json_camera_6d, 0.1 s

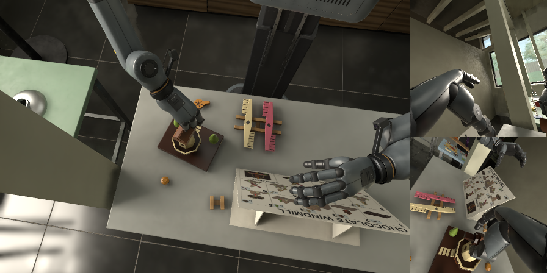R -48 -52 821, 6 33 94, 73 63 -27, 23, tips 17 20 124, 26 73 125, 6 44 75, -13 40 66. L 214 82 596, -83 11 55, 51 -26 82, 96, tips 17 13 122, 29 -106 123, 6 -107 125, -18 -107 121. Base. Camera 957, -2 -31 -95
{"right": {"position": [-0.048, -0.052, 0.821], "rotation": [0.678, -0.705, 0.207, 0.733, 0.626, -0.268], "gripper": 0.023, "thumb": [0.017, 0.020, 0.124], "index": [0.026, 0.073, 0.125], "middle": [0.006, 0.044, 0.075], "ring": [-0.013, 0.040, 0.066]}, "left": {"position": [0.214, 0.082, 0.596], "rotation": [-0.233, -0.959, -0.163, 0.514, -0.264, 0.816], "gripper": 0.096, "thumb": [0.017, 0.013, 0.122], "index": [0.029, -0.106, 0.123], "middle": [0.006, -0.107, 0.125], "ring": [-0.018, -0.107, 0.121]}, "base": [0.000, 0.000, 0.000]}

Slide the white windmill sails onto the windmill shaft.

{"right": {"position": [-0.047, -0.063, 0.805], "rotation": [0.678, -0.706, 0.206, 0.733, 0.626, -0.267], "gripper": 0.022, "thumb": [0.017, 0.019, 0.124], "index": [0.026, 0.073, 0.125], "middle": [0.006, 0.044, 0.075], "ring": [-0.013, 0.040, 0.066]}, "left": {"position": [0.215, 0.082, 0.596], "rotation": [-0.233, -0.959, -0.163, 0.514, -0.263, 0.816], "gripper": 0.096, "thumb": [0.017, 0.013, 0.122], "index": [0.029, -0.106, 0.123], "middle": [0.006, -0.107, 0.125], "ring": [-0.018, -0.107, 0.121]}, "base": [0.000, 0.000, 0.000]}
